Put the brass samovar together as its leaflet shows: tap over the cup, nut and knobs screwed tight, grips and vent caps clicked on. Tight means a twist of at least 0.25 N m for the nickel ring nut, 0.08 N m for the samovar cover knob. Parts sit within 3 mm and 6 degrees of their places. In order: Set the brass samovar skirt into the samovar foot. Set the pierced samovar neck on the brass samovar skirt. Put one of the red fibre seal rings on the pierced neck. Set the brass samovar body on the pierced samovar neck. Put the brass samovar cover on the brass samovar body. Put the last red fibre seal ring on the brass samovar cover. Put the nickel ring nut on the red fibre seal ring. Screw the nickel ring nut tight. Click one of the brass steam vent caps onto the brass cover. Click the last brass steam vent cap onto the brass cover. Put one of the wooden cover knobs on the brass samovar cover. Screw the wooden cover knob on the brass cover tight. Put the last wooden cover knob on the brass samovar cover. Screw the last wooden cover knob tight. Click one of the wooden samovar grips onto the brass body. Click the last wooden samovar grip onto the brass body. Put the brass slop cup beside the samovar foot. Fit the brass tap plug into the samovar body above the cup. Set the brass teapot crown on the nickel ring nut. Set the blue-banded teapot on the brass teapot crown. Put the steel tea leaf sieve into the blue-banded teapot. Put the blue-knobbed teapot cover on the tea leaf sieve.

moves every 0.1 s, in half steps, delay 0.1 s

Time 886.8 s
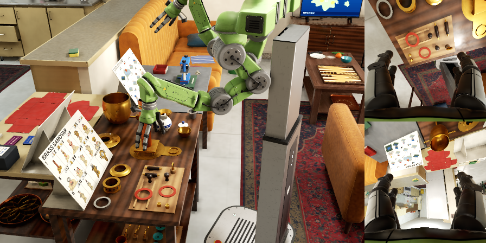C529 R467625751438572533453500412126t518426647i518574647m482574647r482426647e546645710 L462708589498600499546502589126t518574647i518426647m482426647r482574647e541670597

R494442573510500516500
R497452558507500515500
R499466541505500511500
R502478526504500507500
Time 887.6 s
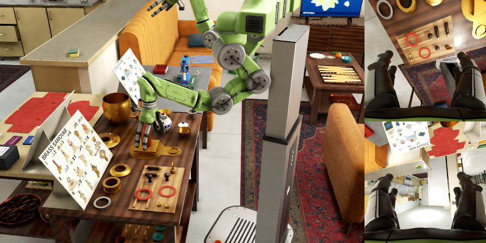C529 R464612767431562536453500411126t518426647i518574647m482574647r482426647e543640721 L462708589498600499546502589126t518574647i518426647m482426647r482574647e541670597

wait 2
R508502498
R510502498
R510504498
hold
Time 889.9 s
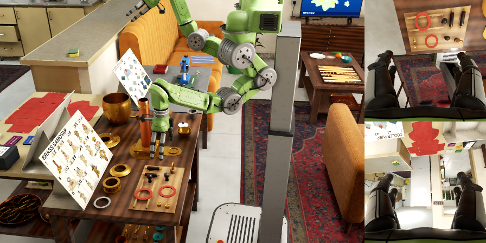C529 R431612740423562516480500402126t518426647i518574647m482574647r482426647e520640718 L478708568498600498520502598126t518574647i518426647m482426647r482574647e551670598

B505490537
B502495519
hold
hold
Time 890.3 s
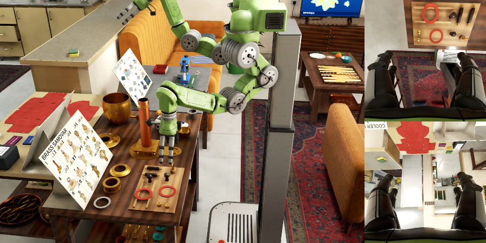C529 R424612732422562510487500401126t518426647i518574647m482574647r482426647e514640716 L483707564498600498513502599126t518574647i518426647m482426647r482574647e554670598

hold
R506504501
hold
hold
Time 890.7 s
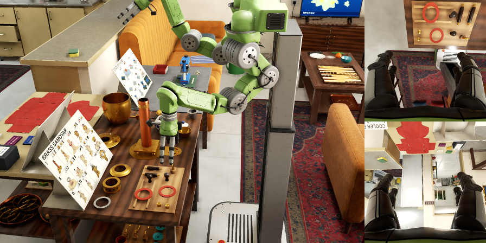C529 R425612732422562510487500401126t518426647i518574647m482574647r482426647e514640716 L483708563498600498513502599126t518574647i518426647m482426647r482574647e554670598

hold
hold
hold
R508500499 L506500501500500500500
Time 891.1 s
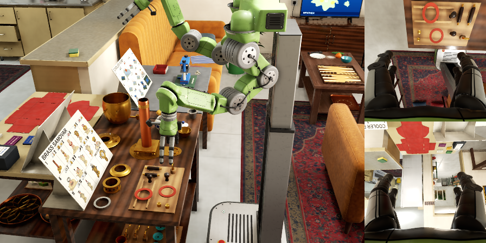C529 R425612732422562510487500401126t518426647i518574647m482574647r482426647e514640716 L483708563498600498513502599126t518574647i518426647m482426647r482574647e554670598

R506506499 L506506501
R506522499e480518501 L506522503e471520488
R506540501e480536501 L506540503e471538490
R506552501e480548501 L502548500e469550488
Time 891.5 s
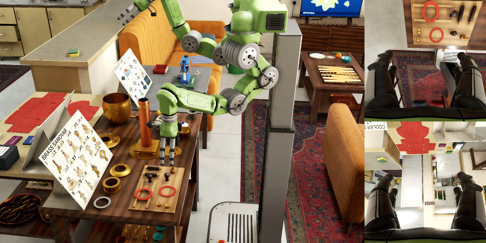C529 R425616732422562510487500401126t518426647i518574647m482574647r482426647e515644716 L484712564498600498513502599126t518574647i518426647m482426647r482574647e554673599

R506556501e480552501 L502552498e469552488
R506554501e480550501 L504550497e469552488
R506542499e477540503 L507540495e469546488
R508526499e475524503 L505522495e469530488
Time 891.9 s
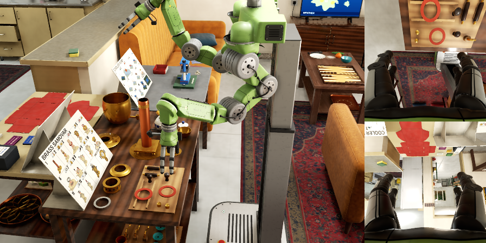C529 R425626732422562510487500401126t518426647i518574647m482574647r482426647e514654716 L483722564499600498514502599126t518574647i518426647m482426647r482574647e554683598

L504508497
hold
hold
hold
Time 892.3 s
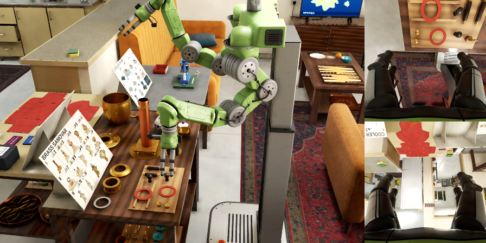C529 R425627732422562510487500401126t518426647i518574647m482574647r482426647e514655716 L483722564498600498513502599126t518574647i518426647m482426647r482574647e554685598

hold
E492497
E471490
E448482
R506504501 E437478
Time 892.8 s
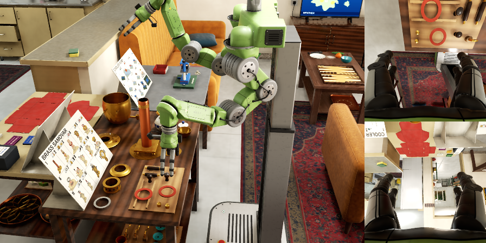C529 R425627732422562510487500401126t518426647i518574647m482574647r482426647e514655716 L483722564498600498513502599126t518574647i518426647m482426647r482574647e554685598

E448481
hold
hold
hold
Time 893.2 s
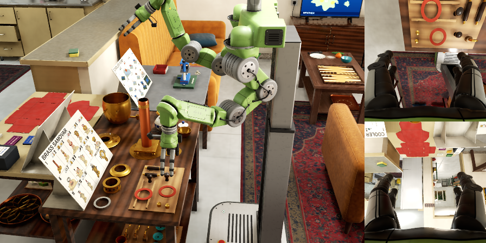C529 R425627732422562510487500401126t518426647i518574647m482574647r482426647e514655716 L483722564498600498513502599126t518574647i518426647m482426647r482574647e554685598

hold
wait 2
L504506499500500502500t500499500i500501500m500501500r500499500
L493510507499498506500t500495500i500505500m500505500r500495500
L478516516500496512500i500505500m500505500r500495500
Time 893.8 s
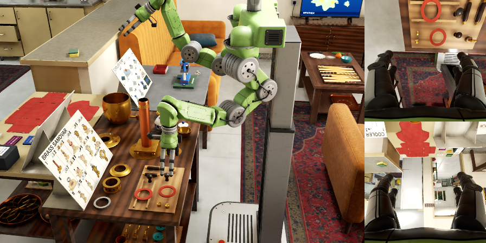C529 R425627732422562510487500401126t518426647i518574647m482574647r482426647e514655716 L482723564496600498512503599126t518572647i518428647m482428647r482572647e554686598

L455526535499496522500t500498500i500501500m500501500r500499500
L434536547499494533500t500491503i500514504m500514504r500486504
L422544557500494538500t500499500i500501500m500501500r500499500
L414550562501492542500t500495501i500509502m500509502r500491502
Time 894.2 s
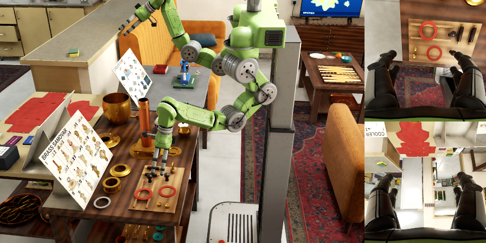C529 R425626732422562510487500401126t518426647i518574647m482574647r482426647e514655716 L467728573476597496507506600112t518565648i518437649m482437649r482563649e555694600

L413554566501492544500t500487502i500521502m500521502r500479502
L418554569499492545500t500499500i500501500m500501500r500499500
L425554576499492547500t500507498i500489497m500489497r500511497
L430556584501492546500
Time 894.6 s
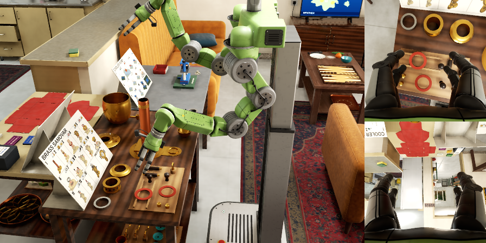C529 R425627732422562510487500401126t518426647i518574647m482574647r482426647e514655716 L447737587447585492497507600106t518563648i518441649m482441649r482559649e559702602

L439558592503494546500
L448560597503494546500
L456558596503494546500
L462554593503496542500
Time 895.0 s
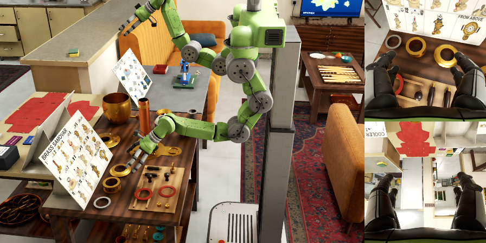C529 R425627732422562510487500401126t518426647i518574647m482574647r482426647e514655716 L433747606424564489489504599120t518568647i518432647m482432647r482568647e562708602

L472548581503500534500
L480540566504500528500
L489530546503500520500
L494520529502500512500
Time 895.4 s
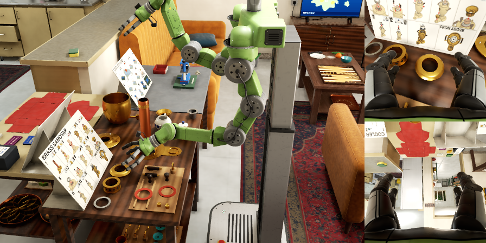C529 R425627732422562510487500401126t518426647i518574647m482574647r482426647e514655716 L427754619413547488487501599120t518568647i518432647m482432647r482568647e559712603

L500512514501502506500e462516514
hold
hold
hold
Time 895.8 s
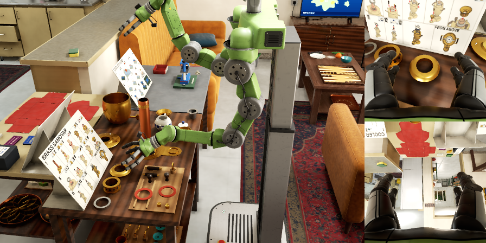C529 R425627732422562510487500401126t518426647i518574647m482574647r482426647e514655716 L426755621411545489487500599120t518568647i518432647m482432647r482568647e559714603

hold
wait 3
L504504499
L506506499
hold
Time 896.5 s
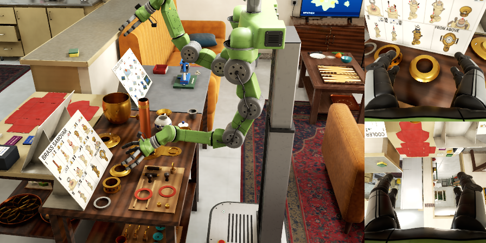C529 R425627732422562510487500401126t518426647i518574647m482574647r482426647e514655716 L427755621411545489488500599120t518568647i518432647m482432647r482568647e559714603

hold
hold
L496518499
L487534496
L481542495500498500500
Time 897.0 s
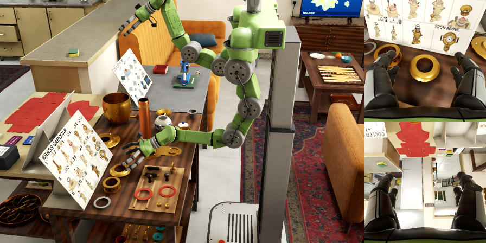C529 R425627732422562510487500401126t518426647i518574647m482574647r482426647e514655716 L426758621411545489488500599120t518568647i518432647m482432647r482568647e557715604

L479544497
L481542497
L485536496
L488528498
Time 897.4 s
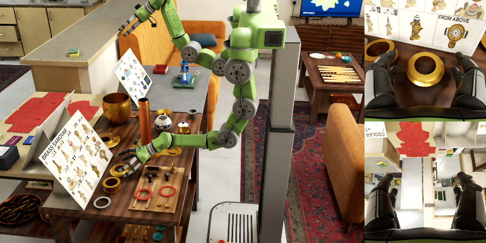C529 R425627732422562510487500401126t518426647i518574647m482574647r482426647e514655716 L420767620411545488487500599120t518568647i518432647m482432647r482568647e551716606

L491520497
L500512498
L504512497
hold
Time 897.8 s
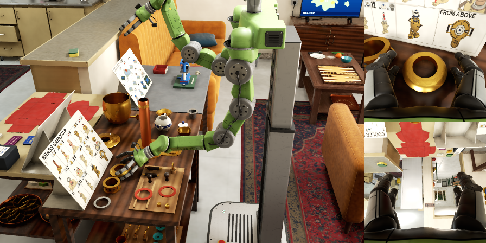C529 R425627732422562510487500401126t518426647i518574647m482574647r482426647e514655716 L418769620411544488487500599120t518568647i518432647m482431646r482568647e548716606

hold
Lt500494500i500505500m500506500r500494500
Lt500488500i500511500m500512500r500489500
L506512497t500489500i500511500m500514501r500487501
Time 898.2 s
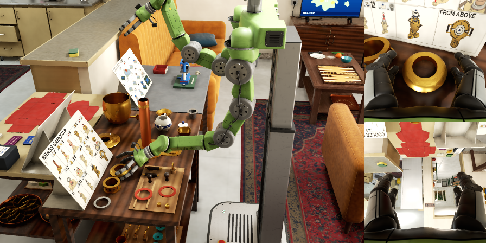C529 R425627732422562510487500401126t518426647i518574647m482574647r482426647e514655716 L418769620411545488487500599113t518564647i518435647m482431646r482568646e548716606

Lt500493500i500511500m500515501r500485501
Lt500496500i500511500m500515501r500485501
Lt500497500i500511500m500515501r500486501
Lt500496500i500511500m500515501r500486501
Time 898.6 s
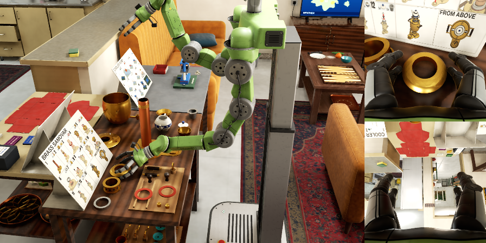C529 R425627732422562510487500401126t518426647i518574647m482574647r482426647e514655716 L418769620411544488487500599088t518554647i518450647m482442646r482557646e548716606

Lt500495500i500504500m500502501r500498501
Lt500493500i500505500m500502501
Lt500493500
Lt500493500
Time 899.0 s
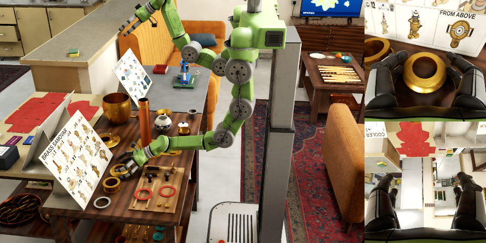C529 R425627732422562510487500401126t518426647i518574647m482574647r482426647e514655716 L418769620411544488487500599074t518547647i518458647m482443646r482556646e548716606

Lt500503500i500504500m500507502r500494501
Lt500493499i500521496m500526500r500475500
Lt500478496i500539488m500546495r500455494
Lt500466492i500546480m500561486r500440486
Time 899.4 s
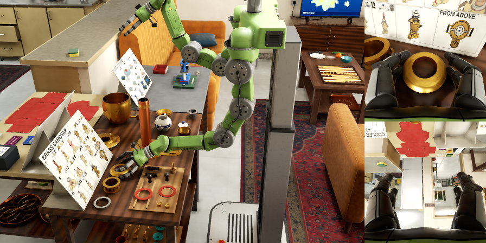C529 R425627732422562510487500401126t518426647i518574647m482574647r482426647e514655716 L418769620411544488487500599053t518541647i518471645m482444646r482555646e548716606

Lt500478494i500528487m500558487r500443487
Lt500518503i500464510m500518500r500484500
Lm500520500r500481500
Lt500520504m500523499r500479499
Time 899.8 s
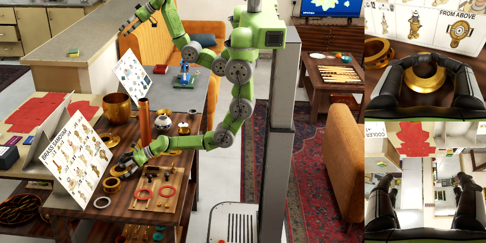C529 R425627732422562510487500401126t518426647i518574647m482574647r482426647e514655716 L418769620411544488487500599028t518528645i518485642m482444646r482555646e548716606

Li500485501m500526499r500475499
Lm500529498r500473498
Lm500532498r500470498
Lm500535497r500467497
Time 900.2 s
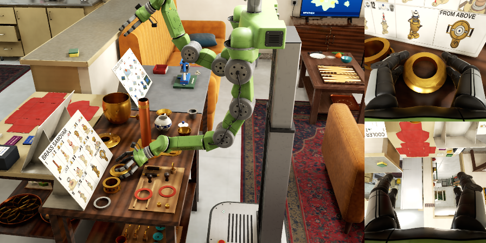C529 R425627732422562510487500401126t518426647i518574647m482574647r482426647e514655716 L418769620411544488487500599065t518540647i518459646m482445646r482555646e548716606

Lm500537497r500464497
Lm500540496r500462496
Lm500543495r500459495
Lm500545494r500457494
Lm500547492r500454493
Lm500550491r500452492
Lm500552490r500450491
Lm500553490r500448490
Lr500447490
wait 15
L508496497
L508480497500502498500
L504456497500508500500
L504444499500516500500
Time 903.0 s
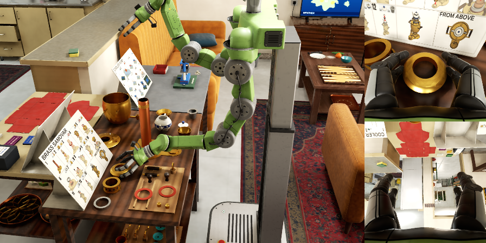C529 R424628732423562510487500401126t518426647i518574647m482574647r482426647e514655716 L418765620411545490489500599065t518540647i518459646m482445646r482555646e550715605

L508448499500526500500
L510454498500532500500
L508458499500536500500
L506460499502538502500
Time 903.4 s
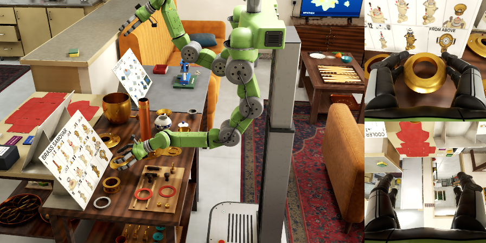C529 R425627732422562510487500401126t518426647i518574647m482574647r482426647e514655716 L419754620412546510511500599065t518540647i518459646m482445646r482555646e555711603

L506456499502538502500
L509450503500540500500
L513438506500544500500
L520424509500548502500
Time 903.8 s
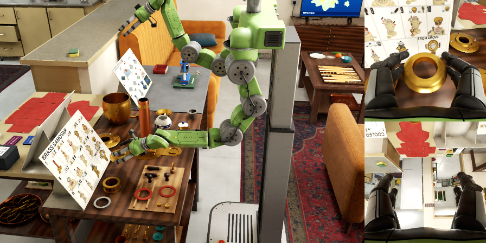C529 R425627732422562510487500401126t518426647i518574647m482574647r482426647e514655716 L421743622419546536540499592065t518540647i518459646m482445646r482555646e554710602

L524408512502550502500
L527396516502550500500
L529390518500550500500
L531388519500552500500
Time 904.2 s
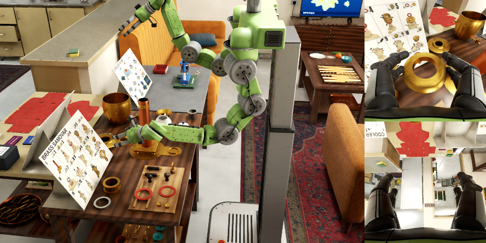C529 R425627732422562510487500401126t518426647i518574647m482574647r482426647e514655716 L426721626436544563570500571065t518540647i518459646m482445646r482555646e546706600

L531390519500552498500
L532390521500550498500
L534402535500548498500
L537418553500544498500
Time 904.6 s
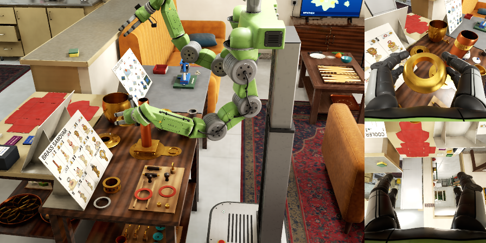C529 R425627731422562510487500401126t518426647i518574647m482574647r482426647e514655716 L433698633463544582591500542065t518540647i518459646m482445646r482555646e532697596

L539442569500536498500
L541466579500528498500
L540484587500520498500
L538496589498516498500
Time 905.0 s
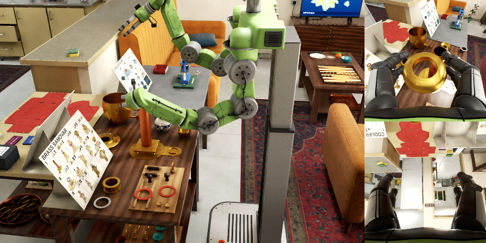C529 R425627732422562510487500401126t518426647i518574647m482574647r482426647e514655716 L441689650481545587598499521065t518540647i518459646m482445646r482555646e528692600

L535502584498512498500
L531502570500510500500
L526502553500508500500
L517504532
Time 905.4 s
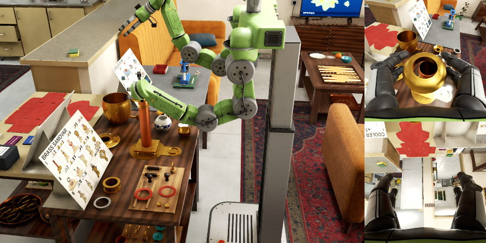C529 R425627732422562510487500401126t518426647i518574647m482574647r482426647e514655716 L446689666489546588599499513065t518540647i518459646m482445646r482555646e528693605

L510502515502502500500
L507502503
hold
hold
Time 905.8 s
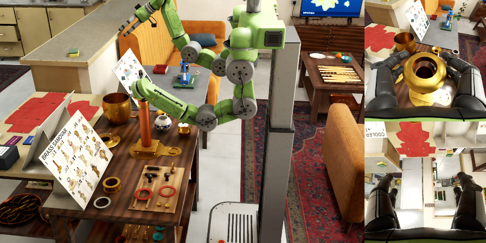C529 R425627732422562510487500401126t518426647i518574647m482574647r482426647e514655716 L447689668490545589599499512065t518540647i518459646m482445646r482555646e529693605

hold
L506512497500500502500
L505524495
L505528495502500502500
L505524495
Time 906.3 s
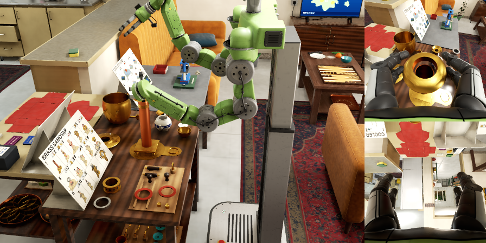C529 R425627732422562510487500401126t518426647i518574647m482574647r482426647e514655716 L447692668489545589599500512065t518540647i518459646m482445646r482555646e530695605

L506522497
L506524499
L504536499
L504550497
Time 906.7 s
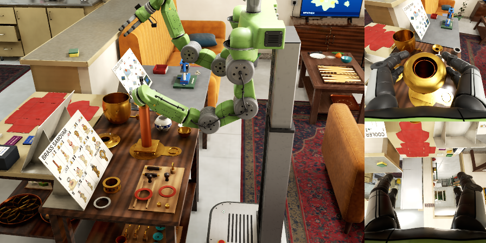C529 R425627732422562510487500401126t518426647i518574647m482574647r482426647e514655716 L447698667489544589599500512065t518540647i518459646m482445646r482555646e532697605

L506566497
L506576497
L506578499
L506578499
